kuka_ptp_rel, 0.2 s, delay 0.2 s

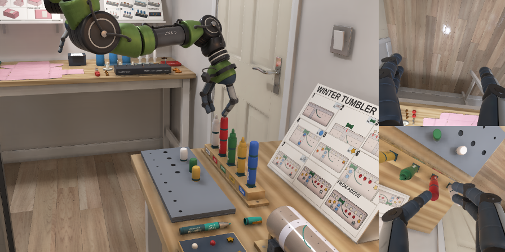R joints -15 15 79 -33 -83 -106, 571 -137 170, -3 8 -100, -53 84 8, 33, tips 0 -26 145, 12 25 147, -12 25 147. L joints 65 31 64 -38 -110 -74, 254 741 238, 0 0 -100, -100 0 0, 126, tips 0 75 145, 12 -74 147, -12 -74 147. Torso joints 841. Base. Camera 72 -1178 519, 34 88 -33, 93 -36 2

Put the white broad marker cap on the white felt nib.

R: PTP_REL {A1 -1.91, A2 -1.83, A3 -1.71, A4 -0.91, A5 1.40, A6 3.26}
R: GRIP(33.5)
L: PTP_REL {A1 -0.05, A2 0.04, A3 -0.10, A4 0.00, A5 0.00, A6 0.07}
